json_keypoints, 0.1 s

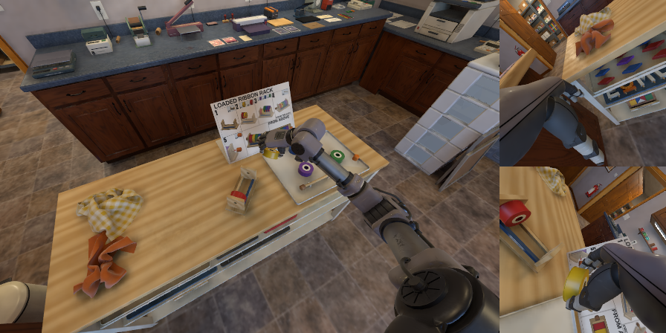R 551 -480 157, 24 -22 -95, 84 53 9, 62, tips 19 12 127, 24 88 126, 5 90 127, -18 120 117, -41 108 99. L 352 400 24, 0 0 -100, -100 0 0, 96, tips 15 12 123, 26 -105 124, 5 -106 125, -16 -106 122, -40 -102 103. Base. Head -42 52. Camera 216 -50 746, 46 -41 -79, -67 -74 0
{"right": {"points": [522.5, -454.4, 271.1, 516.8, -502.2, 153.8, 585.6, -458.6, 161.2], "thumb": [18.7, 11.9, 126.7], "index": [24.2, 87.8, 126.2], "middle": [5.0, 89.6, 127.1], "ring": [-17.5, 120.5, 116.7], "little": [-41.0, 107.9, 99.4]}, "left": {"points": [351.8, 400.1, 144.4, 293.7, 400.0, 24.5, 409.7, 400.0, 24.4], "thumb": [15.0, 12.0, 123.1], "index": [25.9, -105.4, 124.4], "middle": [5.0, -106.2, 125.3], "ring": [-16.1, -106.3, 121.7], "little": [-39.7, -102.0, 103.2]}, "base": [0.0, 0.0, 0.000], "head": [-0.733, 0.908]}

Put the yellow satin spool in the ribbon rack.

{"right": {"points": [525.5, -449.9, 279.3, 520.8, -477.2, 157.8, 576.7, -440.9, 166.1], "thumb": [19.8, 35.5, 124.4], "index": [23.2, 75.3, 126.0], "middle": [5.0, 79.9, 126.5], "ring": [-17.1, 120.7, 116.6], "little": [-41.5, 109.4, 98.0]}, "left": {"points": [351.6, 400.0, 144.4, 293.6, 399.9, 24.5, 409.6, 399.9, 24.4]}, "base": [0.0, 0.1, 0.000]}
